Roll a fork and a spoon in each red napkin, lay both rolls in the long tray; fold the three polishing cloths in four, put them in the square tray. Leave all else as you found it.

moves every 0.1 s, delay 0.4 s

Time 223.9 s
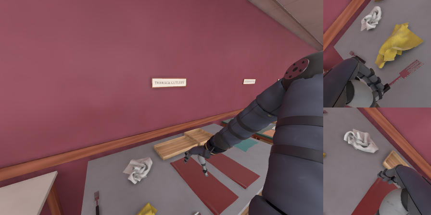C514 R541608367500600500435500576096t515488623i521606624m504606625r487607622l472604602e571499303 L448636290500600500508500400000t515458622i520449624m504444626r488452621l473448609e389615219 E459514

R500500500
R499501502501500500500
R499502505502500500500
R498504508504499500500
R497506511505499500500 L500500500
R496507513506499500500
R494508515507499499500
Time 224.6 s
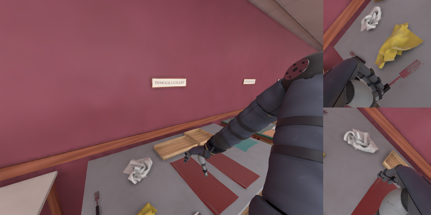C514 R541609368500600500435500576096t515488623i521606624m504606625r487607622l472604602e572499303 L448636290500600500508500400000t515458622i520449624m504444626r488452621l473448609e389615219 E459514

R491509516507499499500
R489511516506499498500e526532511
R486512515505498498500e527539512
R483512512504497497500e526544513
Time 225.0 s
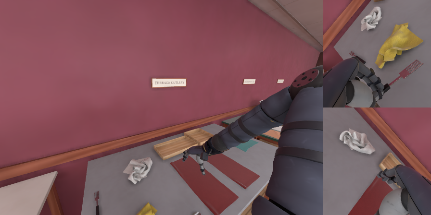C514 R540611373500600508434494575096t515488623i521606624m504606625r487607622l472604602e580505305 L448636290500600500508500400000t515458622i520449624m504444626r488452621l473448609e389615219 E459514

R479511510503496497500e523548514
R474510507500495497500e518552516
R470508504498494498500e511554518
R467506500497492498500e506554518
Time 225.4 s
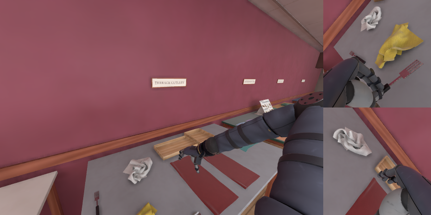C514 R535616380503599516432490572096t515488623i521606624m504606625r487607622l472604602e591519310 L448636290500600500508500400000t515458622i520449624m504444626r488452621l473448609e389615219 E459514

R464503495496490498500e499551519
R462500491495489499500e492548520
R461497488494487500500
R461493485494485500500
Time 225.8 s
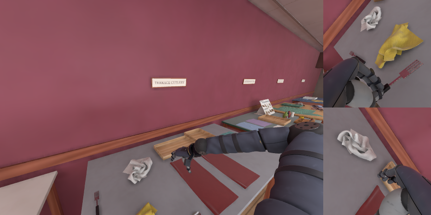C514 R524620384505598517426492567096t515488623i521606624m504606625r487607622l472604602e599542317 L448636290500600500508500400000t515458622i520449624m504444626r488452621l473448609e389615219 E459514

R463490483494484500500
R466489482495483501500
R470488482496483501500
R474487482497484501500
